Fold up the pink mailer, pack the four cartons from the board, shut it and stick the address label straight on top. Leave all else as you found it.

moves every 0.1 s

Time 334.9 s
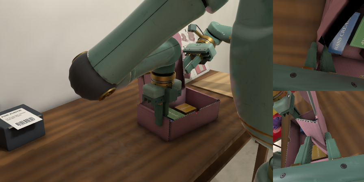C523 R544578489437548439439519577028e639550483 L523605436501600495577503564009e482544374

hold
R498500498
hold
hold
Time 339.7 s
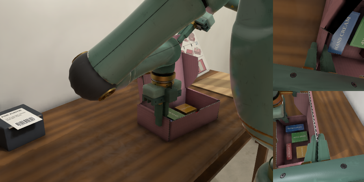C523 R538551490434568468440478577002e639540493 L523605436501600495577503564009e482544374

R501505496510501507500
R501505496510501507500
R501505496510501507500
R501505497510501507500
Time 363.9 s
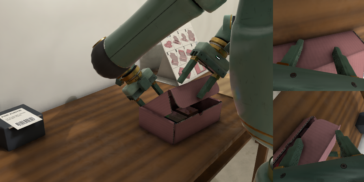C523 R541575438442575467424436488070e631530497 L524606468562578491567453557063e489543401

R500506502
R499506501
R499506501
R499506500
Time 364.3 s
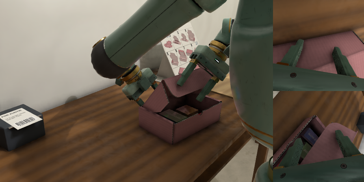C523 R541577439442575467424436488070e631531496 L524606469562578491567453557063e489543401

R500507501
R500507502
R500507502
R500506500
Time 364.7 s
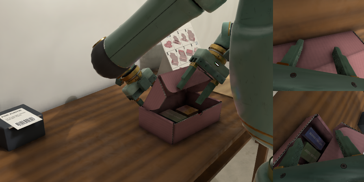C523 R541580439442575467424436488070e632533496 L524606469562578491568453557063e489543401

R500506499
hold
hold
hold
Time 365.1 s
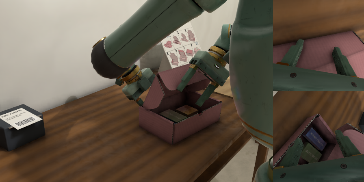C523 R541581439442575467424436488070e632534495 L524606469562578491568453557063e489543401

L497486499500499500483
L494472499500499500465
L494464496
L498464491500500499484
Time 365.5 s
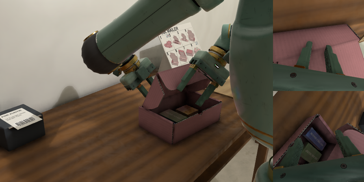C523 R541581439442575467424436488070e632534495 L522595467562578492567453558015e484540398

L504461485
L509459480500500499488
L509466480
L507476484
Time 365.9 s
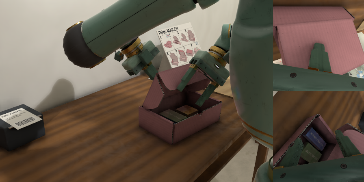C523 R541581439442575467424436488070e632534495 L525580460562578492567453558000e477533390

L506485489
L505491493e498500495
L503495496
hold
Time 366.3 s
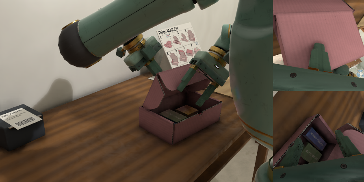C523 R541581439442575467424436488070e632534495 L526577457562578492567453558000e475532388

hold
hold
R500499500502500498500 L501500499
R501497500505500497500 L502501498
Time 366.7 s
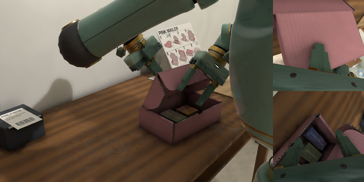C523 R541581439444576469423438487070e631533495 L526577457562578492567453558000e475532388

R501496500507500496500 L504502496
R501495500508500495500 L504503495
R501496500509500494500 L505504495
R502498500510500493500 L505505494
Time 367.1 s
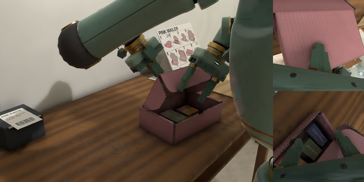C523 R542579439450584478419445479070e625530496 L527577456562578492566452558000e475533387

R503501499510500493500 L505505494
R499499500498500501500 L500500500
R498499500494500504500
hold
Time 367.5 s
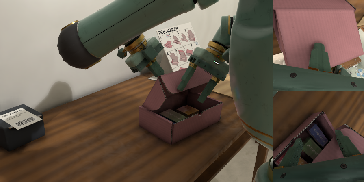C523 R542579438450584478419446479070e624529496 L527577456562578492567453558000e475533387

L500500500
hold
hold
hold
R500500500501500499500 L501501500
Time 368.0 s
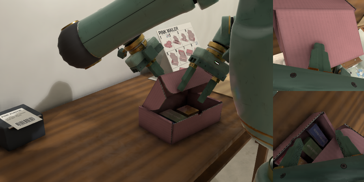C523 R542579438450584478419446479070e624529496 L527577456562578492567453558000e475533387

R501501500502501499500 L502501499
R501502499502501499500 L503501498500501500500
R501502499 L503501498
R501502499502500499500 L503501499500501500500
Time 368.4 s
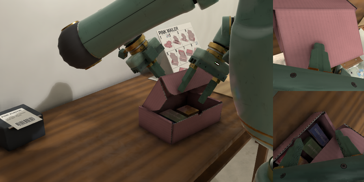C523 R542580438451585480418447478070e623529495 L528578456562578491567453557000e475533387

R501502499502500498500 L503501499500501500500
R501502499502500498500 L503501499
L503501498500501500500
hold
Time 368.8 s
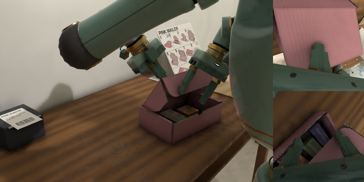C523 R543581438452586482417449477070e622529495 L529578455562578491568453556000e475533387

hold
L501500500
hold
R500501500501501499500
R502502499503501498500 L502502498
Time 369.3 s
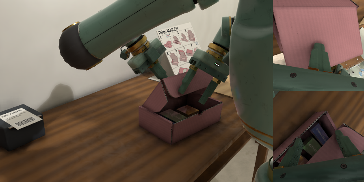C523 R543581438453586483417450477070e621529495 L529578455562578490568453556000e476533387

R503503498504500497500 L503503497
R503504498505500497500 L503503496
R503505498505501497500 L503503496
R504505498505501496500 L503504496
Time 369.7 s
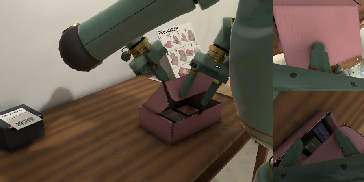C523 R544582437456589488415454474070e618529494 L530580454562578491568453556000e476534386

R503505498505501496500 L503504496
R502505498 L503503496
R502505499502500499500 L503503497
R502505499 L503503497
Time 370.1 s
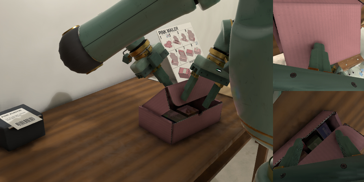C523 R545584436459591493413459472070e615529492 L531581453562578491568453556000e476535385

R502505498 L503503497
R501506498 L503502497
R501506498 L503502497
R501505498 L502503497
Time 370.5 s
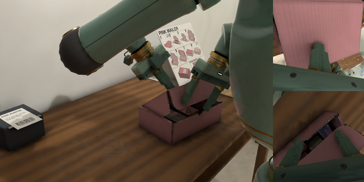C523 R545587435459591493413459472070e616530492 L532582452562578491568453556000e476535384

R502505498 L502503497
R501506499 L502503497
R501506499 L502503497
R501506499 L502503497
